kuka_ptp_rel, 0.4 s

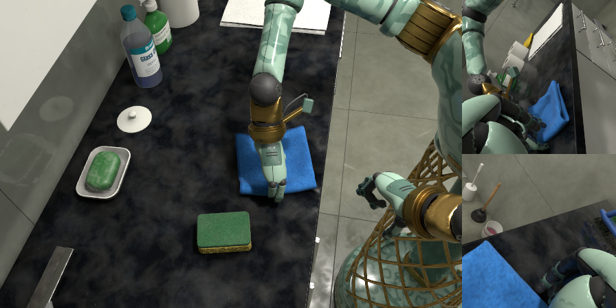R joints 124 56 34 110 -62 -30 -31, 382 -188 15, -5 -8 -100, 50 86 -9, 25, tips 13 13 104, 12 65 106, 5 36 63. L joints 104 40 87 116 -66 -46 -31, 328 -8 132, 14 -16 -98, 17 98 -14, 43, tips 13 -2 104, 13 -77 105, 6 -37 62. Torso joints 706. Camera 641 166 724, -26 -53 -81, -85 53 -7

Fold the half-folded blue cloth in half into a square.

R: PTP_REL {A1 -0.31, A2 -0.12, A3 0.12, A4 -0.27, A5 0.19, A6 0.04, A7 -0.22}
R: GRIP(8.9)
R: SET_thumb({thumb_x -0.2, thumb_y 4.7, thumb_z 0.4})
R: SET_index({index_x 0.5, index_y -5.3, index_z 0.0})
L: PTP_REL {A1 -0.14, A2 -0.09, A3 0.06, A4 -0.39, A5 0.20, A6 -0.17, A7 -0.35}
L: GRIP(42.6)
